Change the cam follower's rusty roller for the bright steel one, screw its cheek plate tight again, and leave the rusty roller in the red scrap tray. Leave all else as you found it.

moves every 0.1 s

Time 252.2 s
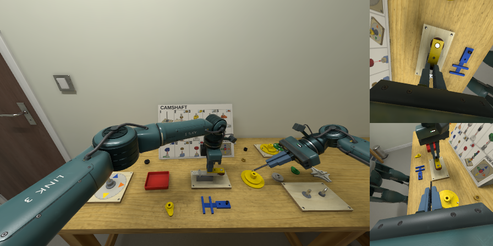C528 R582592338418558499499500600004e631562263 L530608347500600500502500400009e465548309

hold
hold
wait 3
L500500500500489500500
L500500500500467500500
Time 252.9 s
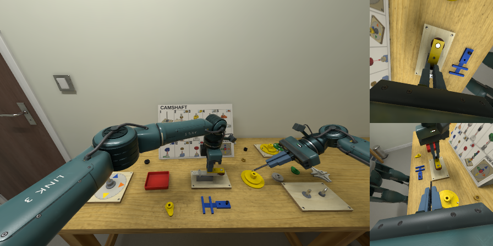C528 R582592338418558499499500600004e631562263 L530608347500600500508500400009e465548309

L500500501500451500500
L500500501500447500500
L500500500500445500500
L500500500500445500500
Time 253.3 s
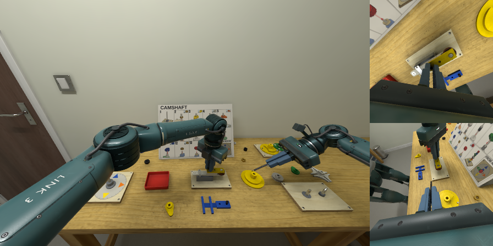C528 R582592338418558499499500600004e631562263 L530608347500600500577500436009e466548309

L500500500500446500500
L499500500500444500500
L499500500500445500500
L499500500500446500500
